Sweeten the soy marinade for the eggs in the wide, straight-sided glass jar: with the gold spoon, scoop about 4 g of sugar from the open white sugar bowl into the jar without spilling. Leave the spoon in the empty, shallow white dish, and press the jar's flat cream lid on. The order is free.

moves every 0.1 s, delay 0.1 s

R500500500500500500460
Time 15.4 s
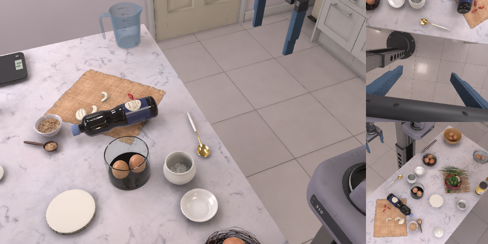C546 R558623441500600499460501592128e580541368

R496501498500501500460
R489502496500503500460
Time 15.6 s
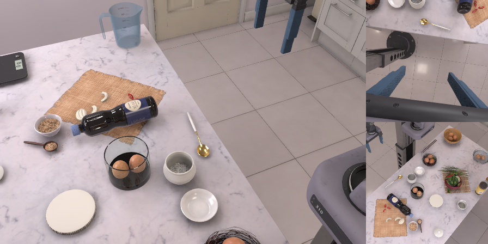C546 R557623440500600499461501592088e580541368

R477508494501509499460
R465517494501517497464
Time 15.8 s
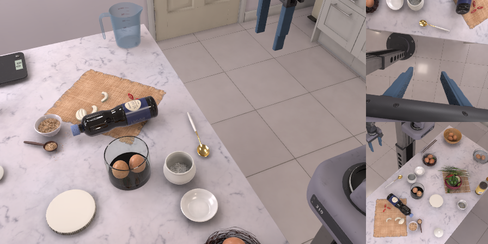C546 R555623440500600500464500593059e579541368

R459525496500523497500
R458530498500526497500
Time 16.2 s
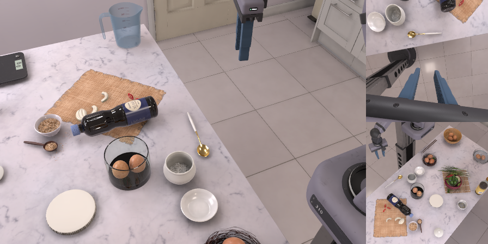C546 R536636438506600499502501600037e568547374

R467536500500527497500
R470537500500527497500
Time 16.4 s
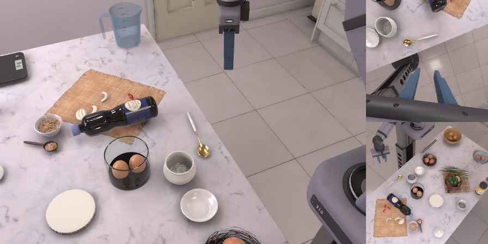C546 R529644438509600497522501598037e562553378

R474537499499527497500
R476537498499527497500
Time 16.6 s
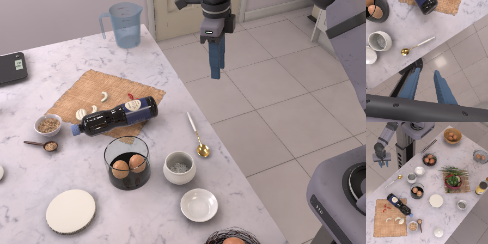C546 R523652437511599495541500591037e557559381

R479538498498527498500
R482539497498526498500
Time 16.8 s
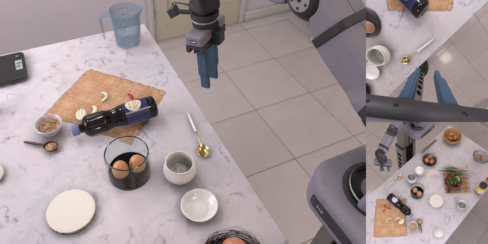C546 R519658437512599492554500584037e555563383

R485540496498526498500
R487540494498527498500
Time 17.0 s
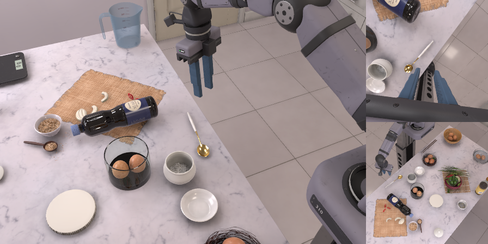C546 R515669436512598487573500568037e550574388

R489541492497527498500
R491542490497526499500
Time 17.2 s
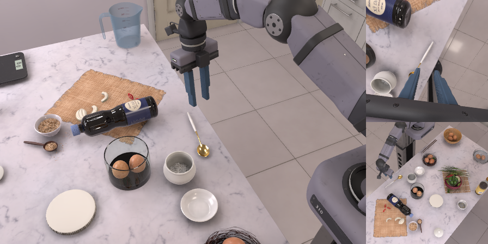C546 R513678434511598482586500552037e548581390

R494537491497522499500
R496529493498517500500
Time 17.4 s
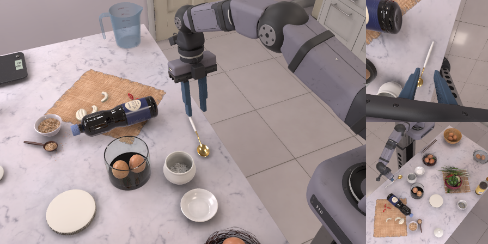C546 R511686432509597478593500536037e547586391

R497519495499511500500
R498510497
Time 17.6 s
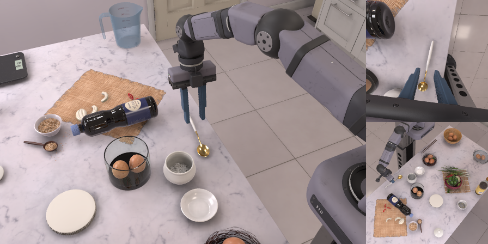C546 R511690431507597477596500529037e547588392

R498504499
hold
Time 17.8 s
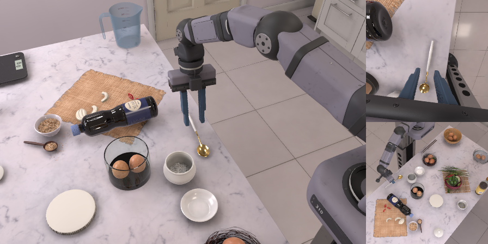C546 R510691430507597476596500527037e547589392

hold
R500501500
R501506500
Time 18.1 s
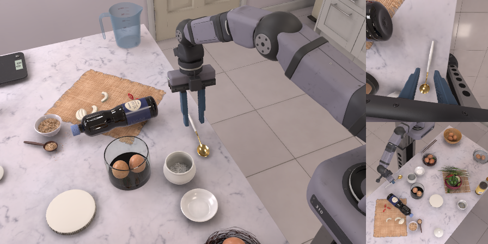C546 R510692430507597477596500527037e547589392

R502512501
R501516502
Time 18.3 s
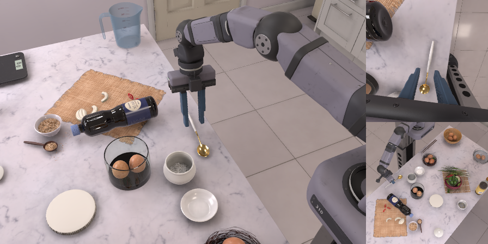C546 R510693430507597477596500527037e547591392

R501517501
R501513500
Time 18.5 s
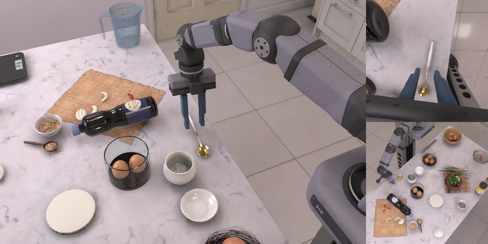C546 R511696431507597477596500527037e546592393

R500508500
hold
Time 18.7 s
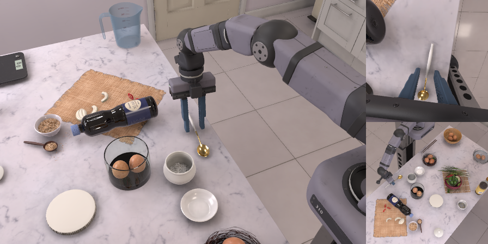C546 R511699431507597476596500527037e546595393

hold
hold
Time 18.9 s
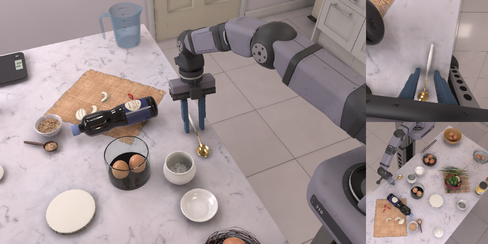C546 R511700431507597477596500527037e546595393

R500500500500500500463
hold
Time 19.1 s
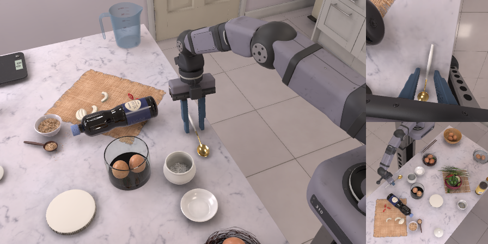C546 R511700431507597477596500527037e546595393

hold
hold
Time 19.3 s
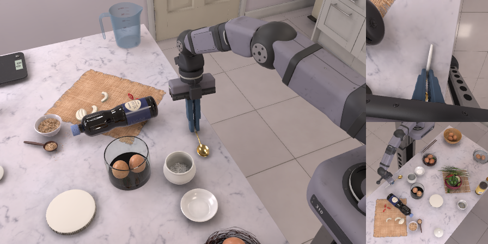C546 R511700431507597477596500527006e546595393

R500498500
R500494500
R500484498503503501500
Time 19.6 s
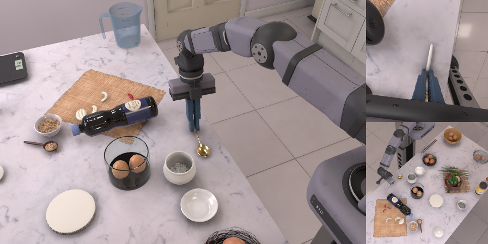C546 R511699431507597476596500527006e546594393

R501471496507506502500
R501461493511509502500
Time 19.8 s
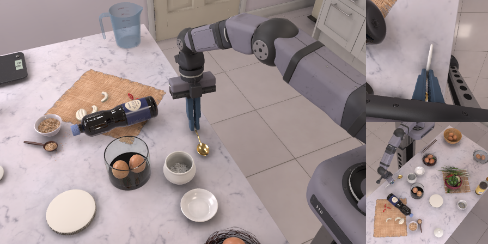C546 R511697431506597478597500526006e547591392

R501456488513511502500
R498456482515512502500
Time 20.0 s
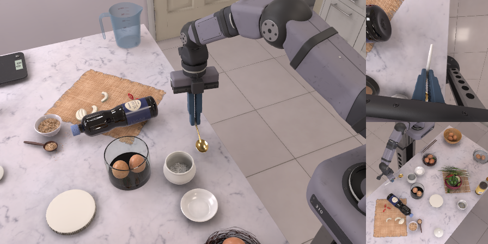C546 R511686429502599488599500517006e550570385

R495460475515513501500
R491465469516513500500
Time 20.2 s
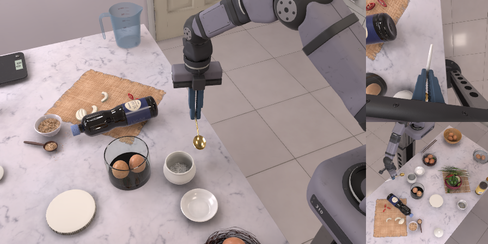C546 R510677425499600500600501508006e552558376

R488472465516514499500
R487480464516514499500
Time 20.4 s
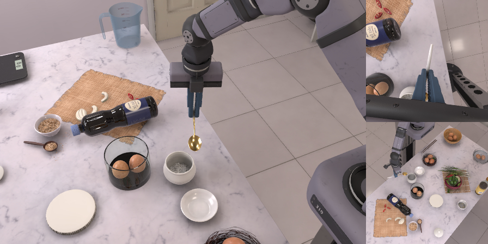C546 R509671420500600509600500501006e552554371

R488491468514512499500
R490499476510509499500
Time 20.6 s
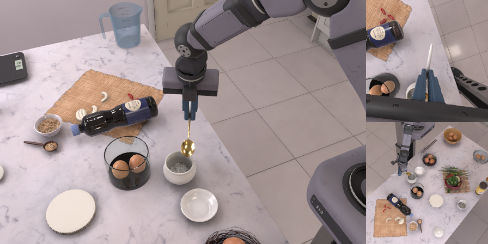C546 R506667412502598522600500491006e552549362

R493504486504505499500
R497505495
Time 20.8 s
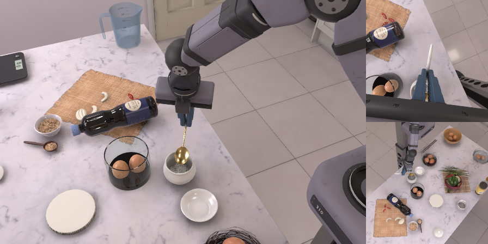C546 R503666406504595530599501484006e551548357

hold
R500500500
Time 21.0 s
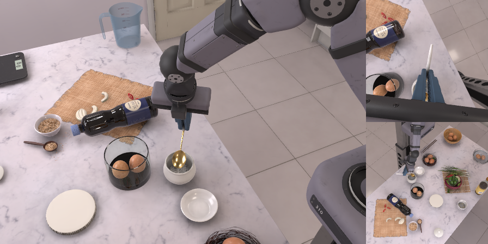C546 R503667405505595530599500483006e549549356

hold
hold
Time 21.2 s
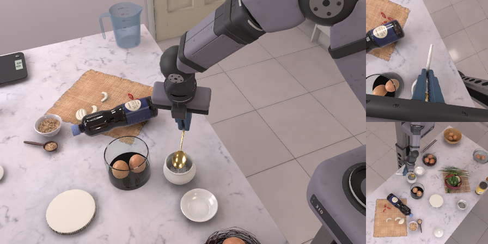C546 R503667405505595530598500483006e549549356

R500499500503500499500
R500497500506500498500
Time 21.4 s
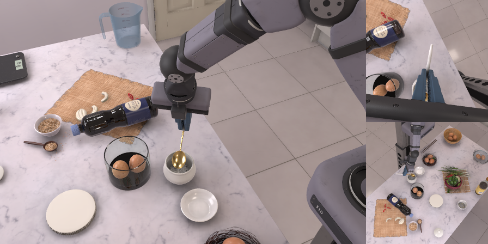C546 R503667405505595530598500483006e549549356

R500495498511500498500
R500494497515501497500
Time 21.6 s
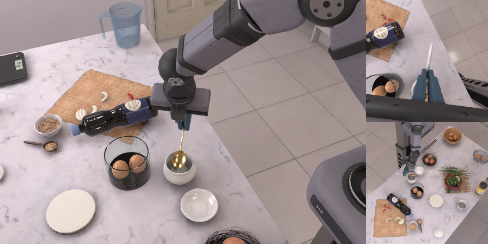C546 R503667405506594534598499483006e549549355

R499494496518500496500
R499495495518500496500
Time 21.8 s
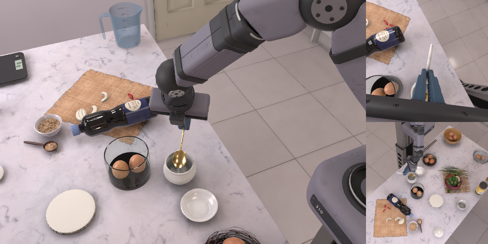C546 R503665404509588547598499482006e546549350

R498497493519500497500
R499499492519500497500
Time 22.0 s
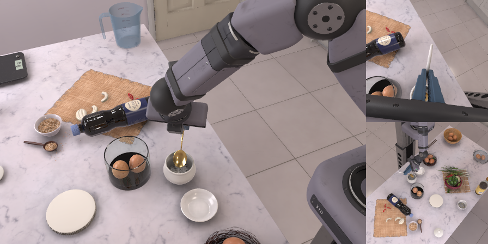C546 R502664403511580558598499482006e543551346

R498501491519500497500
R498503491519501497500
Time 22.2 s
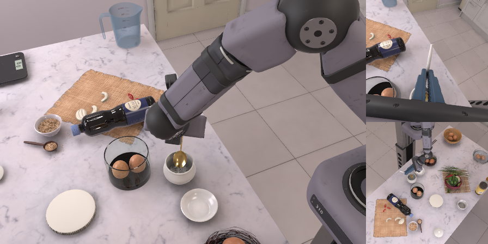C546 R502664401513571569598499483006e538554342

R498508492518501496500
R499512493516500497500
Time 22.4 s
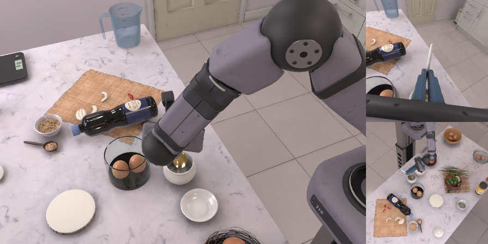C546 R502665400514563576598500482006e535557340

R500513498512500498500
R501513503508499499500
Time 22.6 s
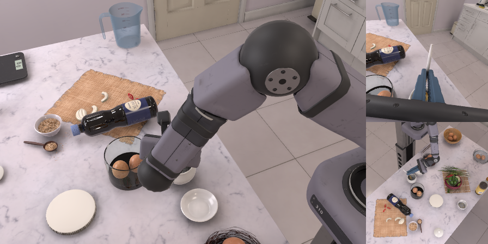C546 R501668398516551585598500482006e528567336

R501511505
R501510504498500500500
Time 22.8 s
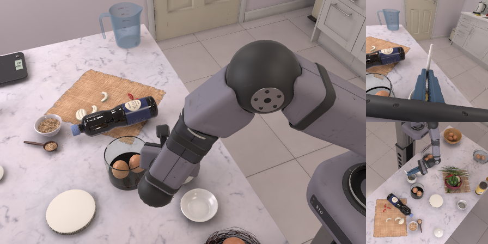C546 R501670399516546587598500482006e526570336

R501508504492500501500
R501507504487500502500
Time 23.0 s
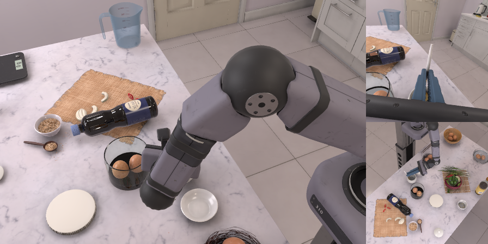C546 R501672400516548586598499482006e527569337

R501509504484500503500
R501510503483500503500
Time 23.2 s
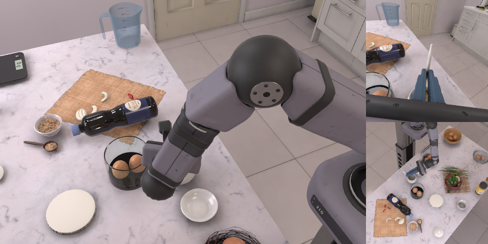C546 R502672401515555582598500482006e528567339

R501511502484500503500
R500511500485500502500
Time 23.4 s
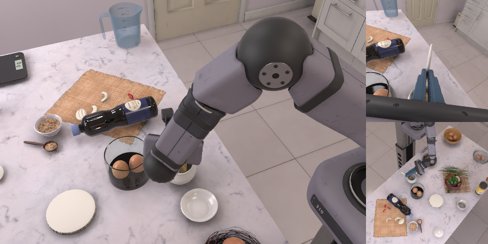C546 R502674402514564575598500482006e531563342

R500510499486500502500
R499509499488500502500
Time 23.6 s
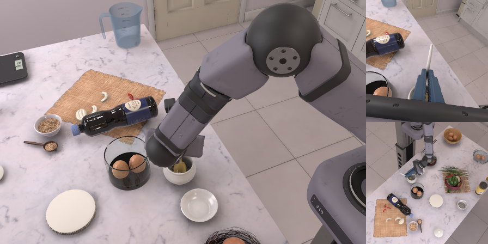C546 R502676402512574566598499482006e535559347

R500508499489500502500
R499507498489500502500
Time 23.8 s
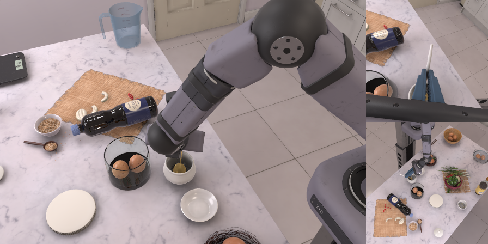C546 R502678402512578561598499482006e535558348

R500505499489500502500
R500503501489500502500
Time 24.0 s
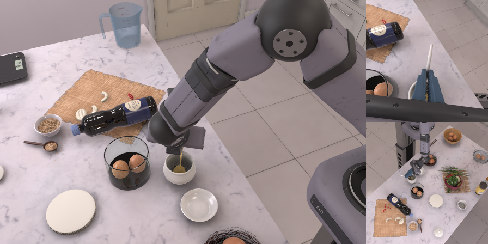C546 R502679401511583554598499482006e537557350

R500502502488500503500
R500502502487500503500
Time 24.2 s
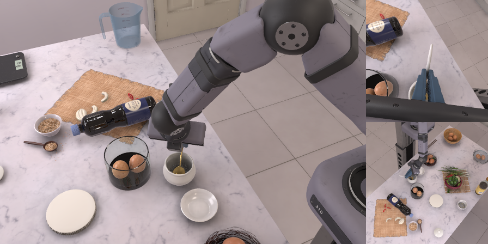C546 R502680402510587548598499482006e539556352

R501502503487500502500
R501502504487500502500
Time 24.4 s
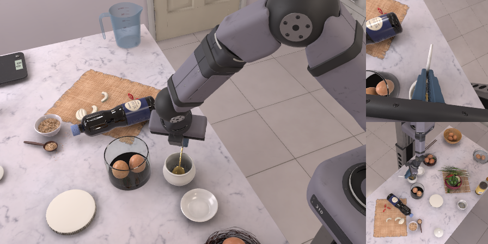C546 R502681402507593537598499482006e541555357

R501502505486500503500
R501502506485500503500
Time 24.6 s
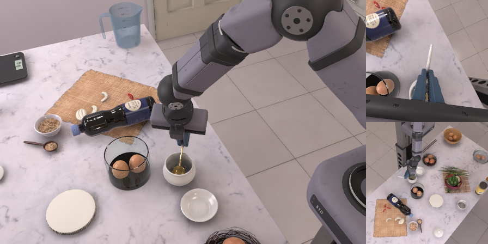C546 R502681403506595530598499482006e542555359

R501502506485500503500
R501501507486500503500
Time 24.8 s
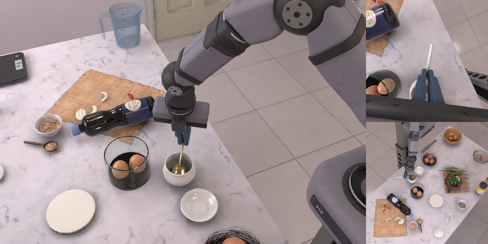C546 R502681404504598519598499482006e544556363

R501497507489499502500
R501493507492499501500
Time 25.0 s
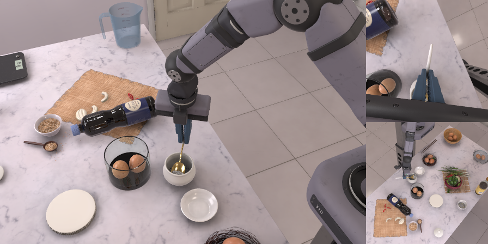C546 R503682405502600509598499482006e545557367

R501493505494500501500
R501494503495500501500
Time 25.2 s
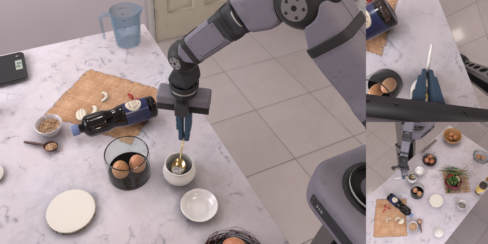C546 R503680407501600501598499483006e547558370

R501495502497500501500
R500497501498500500500
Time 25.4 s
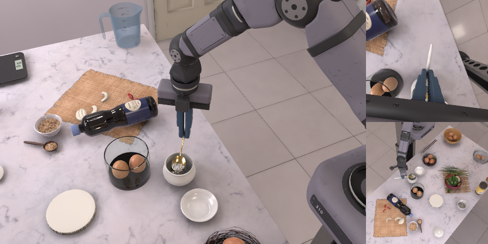C546 R503679408500600498598499483006e548558371

R500499500499500500500
R500500500
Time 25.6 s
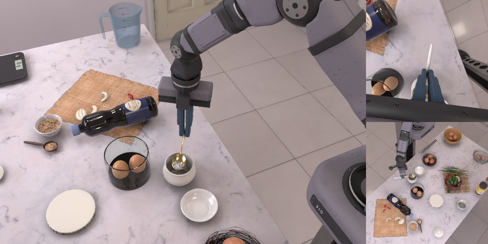C546 R503678408500600497598499483006e547558371

hold
hold
